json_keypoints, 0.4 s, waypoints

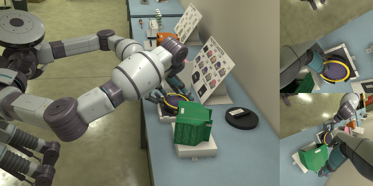R 886 -282 293, 52 -17 -84, -23 92 -33, 75, tips 21 -7 153, 21 123 155, 9 55 93. L 853 -21 90, 82 -1 -57, 57 19 80, 3, tips 21 -41 153, 24 -75 155, 9 -54 86. Base. Camera 625 -1220 933, 7 83 -55, 100 -8 0
{"right": {"points": [824.2, -261.5, 393.9, 897.2, -325.0, 308.5, 874.9, -238.0, 277.6], "thumb": [20.7, -6.6, 153.1], "index": [20.9, 122.8, 154.8], "middle": [8.9, 54.6, 92.6]}, "left": {"points": [755.0, -19.1, 159.0, 859.7, -18.7, 99.2, 846.8, -23.0, 81.0], "thumb": [20.8, -41.2, 152.9], "index": [23.7, -74.7, 155.0], "middle": [9.0, -54.1, 85.9]}, "base": [0.0, 0.0, 0.000]}

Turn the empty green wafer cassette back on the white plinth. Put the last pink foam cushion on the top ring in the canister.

{"right": {"points": [914.2, -272.1, 379.1, 959.7, -335.8, 276.5, 965.7, -241.7, 264.7], "thumb": [21.7, -7.3, 153.0], "index": [21.0, 123.0, 154.9], "middle": [8.9, 54.6, 92.7]}, "left": {"points": [750.3, -19.0, 165.3, 845.6, -18.0, 91.5, 830.3, -22.3, 75.2], "thumb": [21.0, -40.9, 153.0], "middle": [8.5, -54.1, 92.1]}}
